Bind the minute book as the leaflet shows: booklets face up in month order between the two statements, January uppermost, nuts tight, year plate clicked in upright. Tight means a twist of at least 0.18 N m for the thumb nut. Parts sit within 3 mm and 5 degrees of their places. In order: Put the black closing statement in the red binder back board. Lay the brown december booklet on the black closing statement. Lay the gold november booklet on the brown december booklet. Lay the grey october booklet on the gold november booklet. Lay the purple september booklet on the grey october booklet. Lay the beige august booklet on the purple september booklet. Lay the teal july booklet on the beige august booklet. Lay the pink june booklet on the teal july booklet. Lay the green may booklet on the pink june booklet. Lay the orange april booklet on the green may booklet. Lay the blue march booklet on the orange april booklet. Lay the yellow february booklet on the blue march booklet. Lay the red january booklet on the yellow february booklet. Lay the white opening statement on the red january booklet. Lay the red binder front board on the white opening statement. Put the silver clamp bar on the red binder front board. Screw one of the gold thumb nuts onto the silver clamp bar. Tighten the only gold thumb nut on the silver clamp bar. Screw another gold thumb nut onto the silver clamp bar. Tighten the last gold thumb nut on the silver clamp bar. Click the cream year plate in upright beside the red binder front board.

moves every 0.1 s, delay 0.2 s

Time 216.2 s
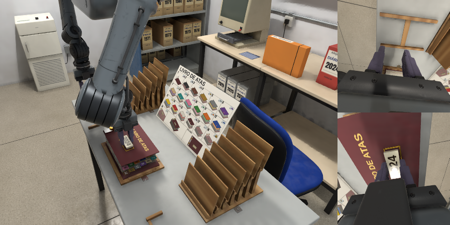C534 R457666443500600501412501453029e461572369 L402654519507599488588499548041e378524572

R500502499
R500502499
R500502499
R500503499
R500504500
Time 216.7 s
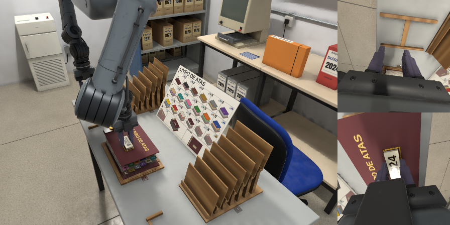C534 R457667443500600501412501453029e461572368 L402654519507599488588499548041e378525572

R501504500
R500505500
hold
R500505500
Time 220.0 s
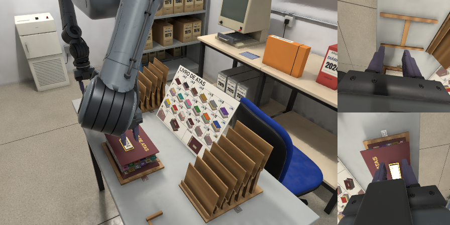C534 R465648422501600501412501453038e470562349 L402654519507599488588499548041e378524572

R510488473e524473476
R507492484
R503496493
hold
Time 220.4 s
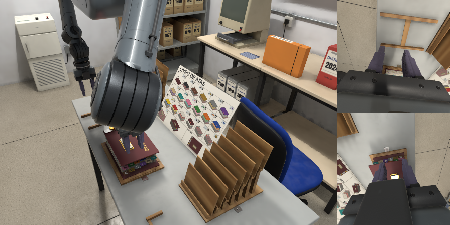C534 R471642406501600501412501453038e483548333 L402654519507599488588499548041e378524572

hold
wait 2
R500501499
hold
hold
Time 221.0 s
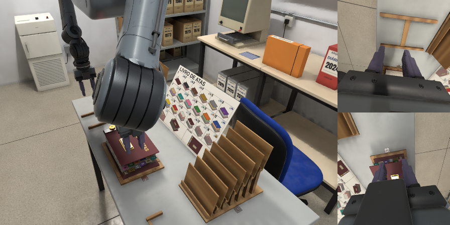C534 R471642405501600501412501453038e484546332 L402654519507599488588499548041e378524572

hold
hold
hold
hold
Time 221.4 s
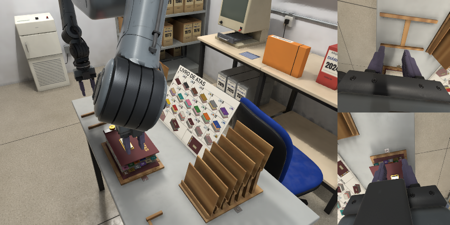C534 R471642405501600501412501453038e485546332 L402654519507599488588499548041e378524572

hold
hold
hold
hold
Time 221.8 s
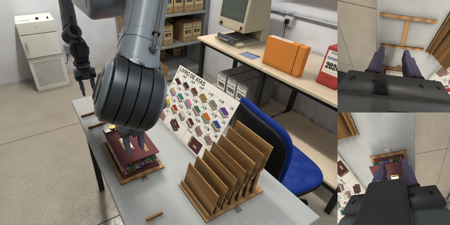C534 R471642405501600501412501453038e485546332 L402654519507599488588499548041e378524572

hold
hold
hold
hold
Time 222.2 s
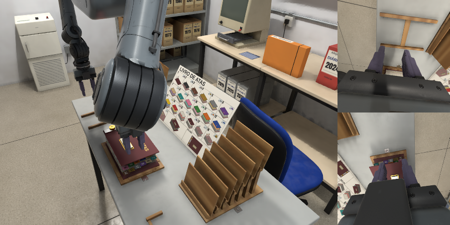C534 R471642405501600501412501453038e485546332 L402654519507599488588499548041e378524572

hold
hold
hold
hold
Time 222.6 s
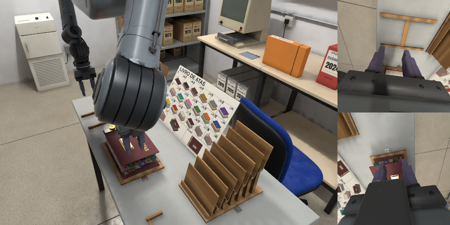C534 R471642405501600501412501453038e485546332 L402654519507599488588499548041e378524572

done
